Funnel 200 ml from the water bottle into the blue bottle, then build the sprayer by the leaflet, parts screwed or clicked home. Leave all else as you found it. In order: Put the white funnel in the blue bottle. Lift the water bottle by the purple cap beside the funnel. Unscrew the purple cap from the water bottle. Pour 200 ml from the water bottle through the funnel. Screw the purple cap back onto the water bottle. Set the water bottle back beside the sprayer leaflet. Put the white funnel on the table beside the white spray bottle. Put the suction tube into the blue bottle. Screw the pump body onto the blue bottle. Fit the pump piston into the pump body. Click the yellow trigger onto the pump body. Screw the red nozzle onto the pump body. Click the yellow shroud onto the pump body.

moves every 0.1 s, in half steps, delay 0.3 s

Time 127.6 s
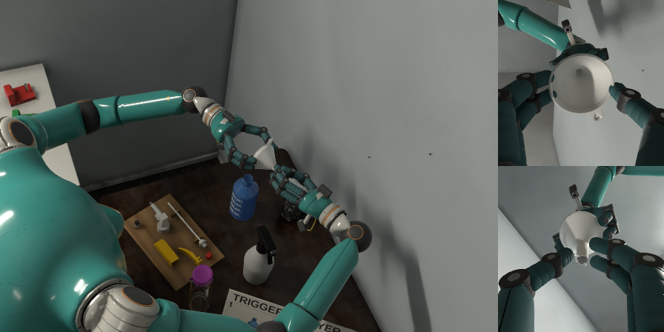C554 R557805465431506572434455440016t500484644i512517646m488517646e553819366 L545805477573498431569510572060t500540645i512463646m488464646e432832516

Rt500505500i500495500m500494500
Rt500505500i500495500m500494500
Rt500499500i500499500m500494500
Rt500502499i500498499m500499499
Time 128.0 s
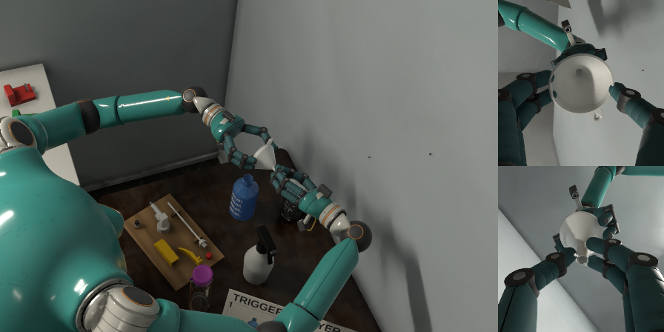C554 R557805465431506572434454441007t500488645i512512647m488512647e553819366 L545805477573498431569510572060t500540645i512463646m488464646e432832516

Rt500505497i500495498m500498498 L500500500
Rt500508497i500494498m500497498
hold
hold
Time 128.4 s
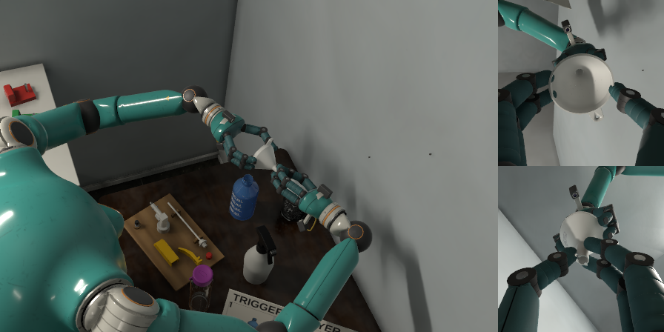C554 R557805465431506572434454441004t500488646i512511647m488507646e553819366 L545805477573498431569509572060t500540645i512463646m488464646e432832516

Lt500493500i500505500m500506500
Rm500499500 Lt500501500i500501500m500501500
Lt500502500i500499500m500499500
Lt500502500i500497500m500497500
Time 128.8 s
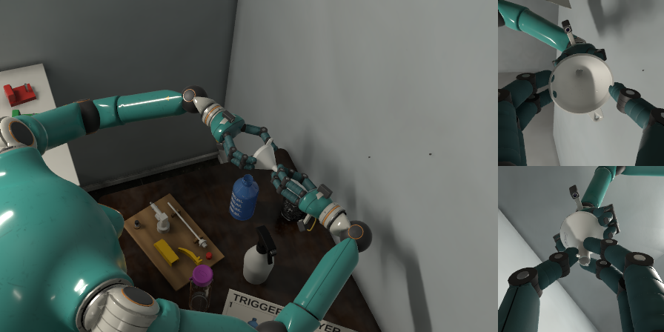C554 R557805465431506572434454441001t500490645i512511647m488505645e553819366 L545805477573498431569509572060t500540645i512463646m488464646e432832516

Lt500503500i500496500m500496500
Lt500507500i500491500m500490500
Lt500511500i500488500m500487500
Rt500505498i500493497 Lt500508500i500491500
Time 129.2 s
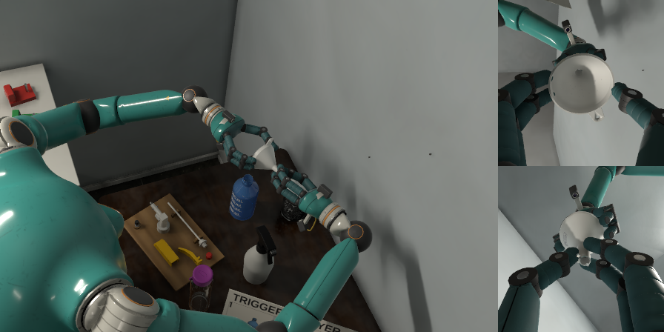C554 R557805465431506572434454440001t500491645i512511647m488506646e553819366 L545805477573498431569509572065t500543645i512460646m488462647e432832516

Lt500503500
hold
hold
hold
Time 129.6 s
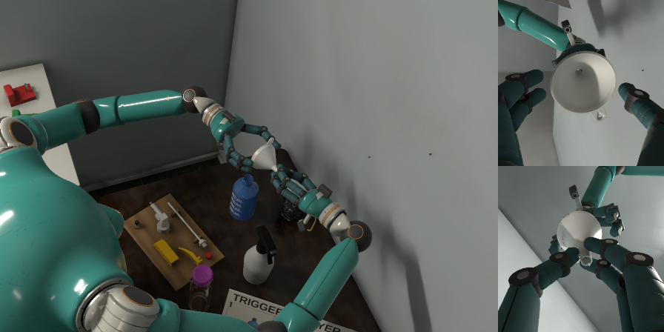C554 R557805465431506572434454440001t500491645i512511647m488506646e553819366 L545805477573498431569510572087t500553646i512449647m488450647e432832516

R502504500500500498500 L486500511t500502500i500497500m500497500
R506512499498498492500 L461502534
R516532496493494479500e511476504 L456502539t500502500
R529562491485490460500e515460511 L471500525500500498500
